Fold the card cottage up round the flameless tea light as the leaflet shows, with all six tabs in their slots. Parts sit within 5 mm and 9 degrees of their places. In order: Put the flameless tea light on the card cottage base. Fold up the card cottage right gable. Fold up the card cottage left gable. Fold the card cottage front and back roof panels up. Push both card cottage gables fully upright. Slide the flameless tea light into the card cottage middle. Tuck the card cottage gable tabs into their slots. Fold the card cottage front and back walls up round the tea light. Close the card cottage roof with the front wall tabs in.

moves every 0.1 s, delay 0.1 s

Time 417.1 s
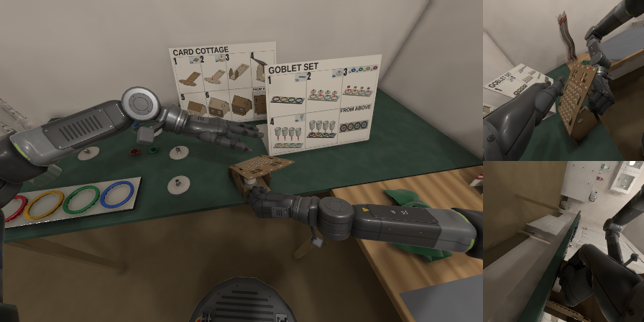C550 R507614313464541584408500461000t522545580i517547624m506543574r490540566l477539560e617572263 L487584321537592487408534481012t554399579i521394624m504349605r482356598l460378587e383556282 E503540

R495501510500502500500
R496501509
R497501507
Ri499501500
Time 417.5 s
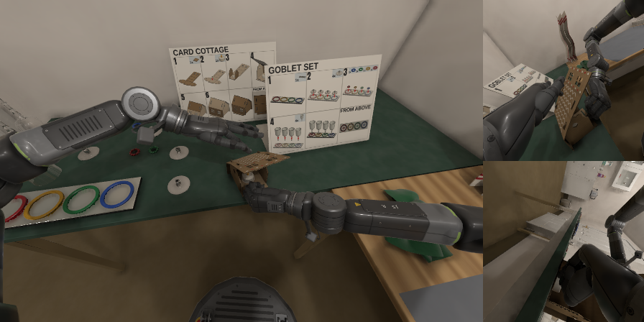C550 R505614316465541584407499462000t522545580i517547624m506543574r490540566l477539560e615572265 L487584321537592487408534481012t554399579i521394624m504349605r482356598l460378587e383556282 E503540

hold
R500501500
R500501500i499503501
Ri499503501
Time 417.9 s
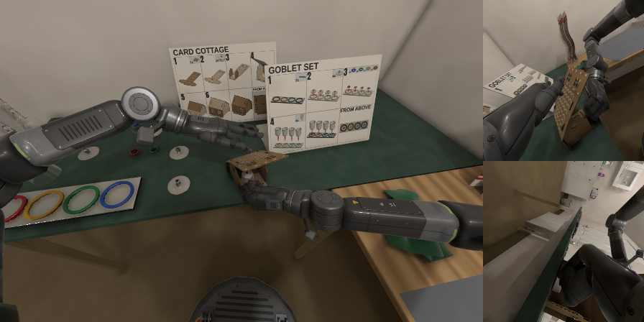C550 R505614317466541585407499462000t522544580i517547624m506543574r490540566l477539560e615572266 L487584321537592487408534481012t554399579i521394624m504349605r482356598l460378587e384556282 E503540

L501500498
R500502500 L503503495
R500502499 L505506492
R500503499 L504506492501500500500
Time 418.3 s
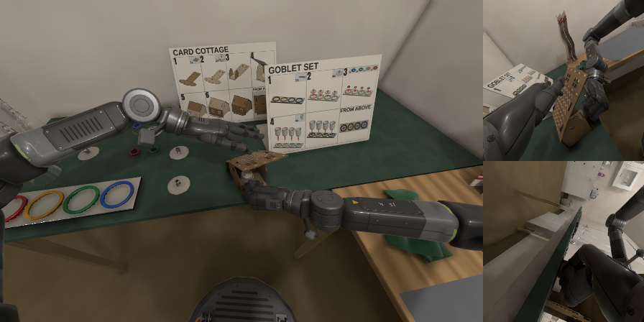C550 R505614317466541585407500463000t522544580i517548625m506543574r490540566l477539560e615573266 L488585319537592487408534481012t554399579i521394624m504349605r482356598l460378587e383556281 E503540

L503506494503499501500
L501505495504499501500
L501506495505498501500e495495496
L501506495506498501500
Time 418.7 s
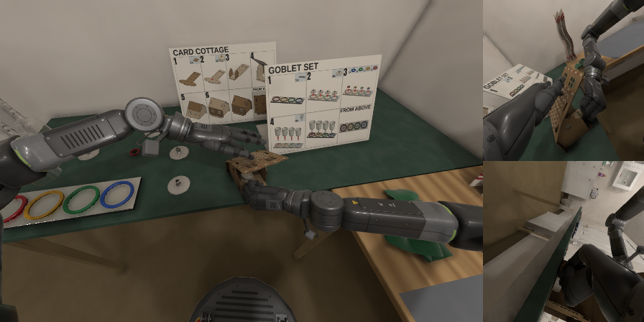C550 R504614317466540585407500463000t522544580i517548625m506543574r490540566l477539560e615573266 L489587318536593491408534481013t554399579i521394624m504349605r482356598l460378587e382556281 E503540

L501507495507497502500
L501507495507497502500i500503501
L501507495507498502500i500506502
L501507496506498502500i499506502
